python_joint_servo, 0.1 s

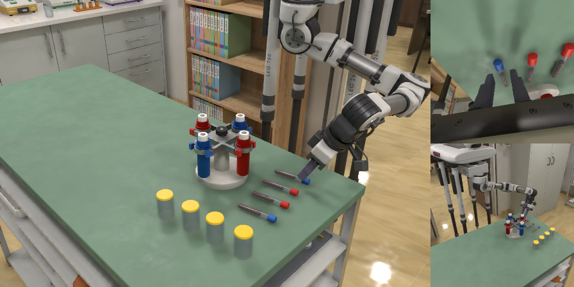R joints -98 71 85 112 78 95 75, 578 202 39, 0 -47 -88, 100 0 0, 28. Torso joints 688. Base. Camera 1400 506 608, -71 -50 -50, -58 81 0
arm.servo_j([-1.719, 1.235, 1.480, 1.956, 1.367, 1.664, 1.307])
arm.gripper.move(0.028)
torso.move(0.688)
base.move(0.000, 0.000, 0.000)

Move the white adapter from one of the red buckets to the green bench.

arm.servo_j([-1.657, 1.334, 1.407, 2.015, 1.342, 1.683, 1.185])
